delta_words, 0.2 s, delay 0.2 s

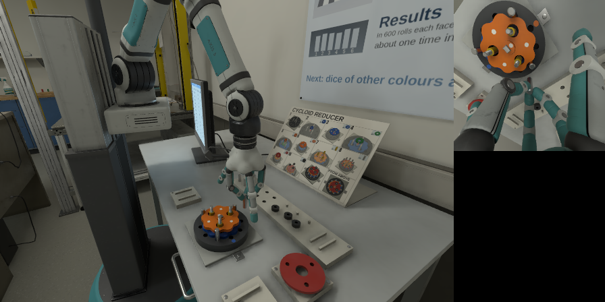R 42 330 494, 1 100 1, 90 -1 43, 6, tips 0 -11 146, 99 -32 140, 7 9 146, -6 9 147, -97 -32 141. Base. Camera 436, -1 37 93, 100 3 0

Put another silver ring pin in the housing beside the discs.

R left 13 down 1 near 21 tipnear 1 ccw 5 close 6t500520487i495501503m488485488r512484488l508503504 B500500500
